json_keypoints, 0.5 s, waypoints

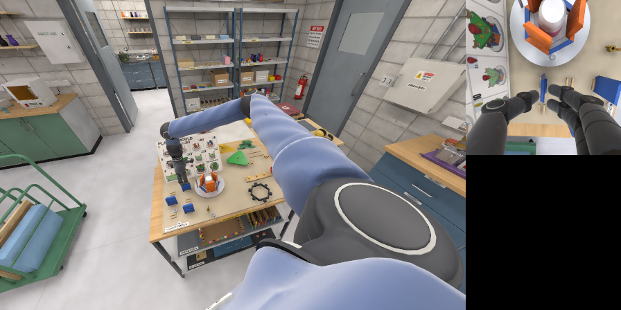R 818 -261 984, 0 0 -100, -91 42 0, 14, tips 0 -19 177, 15 17 178, -15 17 178. Base. Camera 122 -63 1754, 57 -50 -65, -66 -75 0
{"arm": {"points": [817.6, -261.4, 1104.4, 833.5, -268.0, 984.4, 802.7, -253.9, 984.3], "thumb": [0.0, -18.9, 176.9], "index": [15.2, 17.5, 177.8], "middle": [-15.2, 17.4, 178.2]}, "base": [0.0, 0.0, 0.000]}

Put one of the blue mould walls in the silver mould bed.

{"arm": {"points": [817.8, -263.1, 1081.7, 840.0, -272.0, 961.8, 796.4, -252.9, 961.7], "thumb": [0.0, -25.9, 176.9], "index": [15.2, 24.5, 177.8], "middle": [-15.2, 24.4, 178.1]}}
